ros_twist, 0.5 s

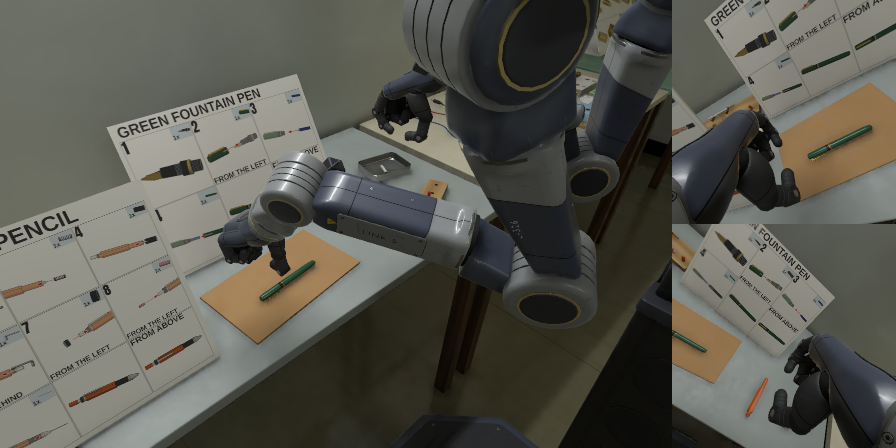R 367 -42 255, 0 1 -100, 100 9 0, 13, tips 17 27 106, 17 67 108, 6 44 74, -10 40 66, -22 39 59. L 386 241 119, 2 -9 -100, -99 -17 0, 19, tips 17 -23 106, 17 -71 108, 6 -43 74, -10 -40 66, -22 -39 59. Base. Camera -101 520 611, 60 -53 -60, -66 -75 0

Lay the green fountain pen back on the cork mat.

right_twist: {linear: {x: 0.000, y: 0.000, z: 0.000}, angular: {x: 0.00, y: 0.00, z: 0.00}}
right_gripper: {position: 0.014}
right_thumb: {thumb_x: 0.000, thumb_y: 0.000, thumb_z: 0.000}
right_index: {index_x: 0.000, index_y: 0.000, index_z: 0.000}
right_middle: {middle_x: 0.000, middle_y: 0.000, middle_z: 0.000}
right_ring: {ring_x: 0.000, ring_y: 0.000, ring_z: 0.000}
right_little: {little_x: 0.000, little_y: 0.000, little_z: 0.000}
left_twist: {linear: {x: -0.019, y: 0.024, z: 0.024}, angular: {x: 0.00, y: 0.00, z: 0.00}}
left_gripper: {position: 0.019}
left_thumb: {thumb_x: 0.000, thumb_y: 0.000, thumb_z: 0.000}
left_index: {index_x: 0.000, index_y: 0.000, index_z: 0.000}
left_middle: {middle_x: 0.000, middle_y: 0.000, middle_z: 0.000}
left_ring: {ring_x: 0.000, ring_y: 0.000, ring_z: 0.000}
left_little: {little_x: 0.000, little_y: 0.000, little_z: 0.000}
cmd_vel: {linear: {x: 0.000, y: 0.000}, angular: {z: 0.000}}
